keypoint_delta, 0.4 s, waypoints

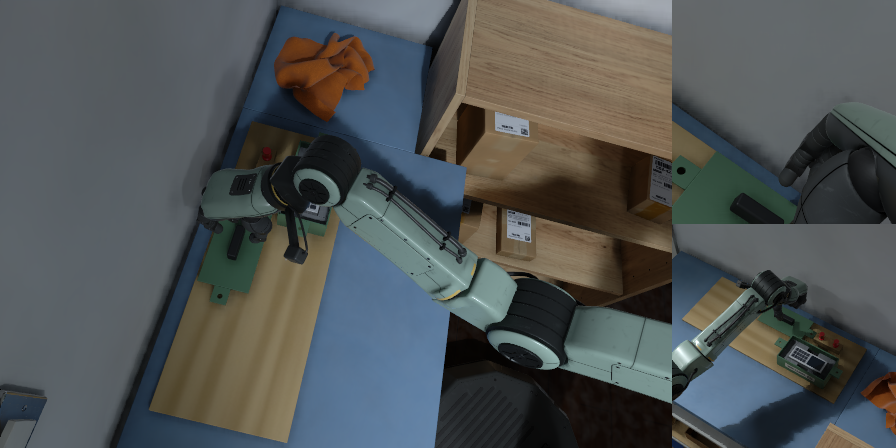R -63 742 302, 0 100 0, -98 0 21, 27, tips 19 23 149, 20 86 150, 8 52 90, -13 48 80. Camera 1684, 13 91 40, 99 -14 0

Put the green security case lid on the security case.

R500512500492500500508499497t500506500i500496500m500500500r500500500
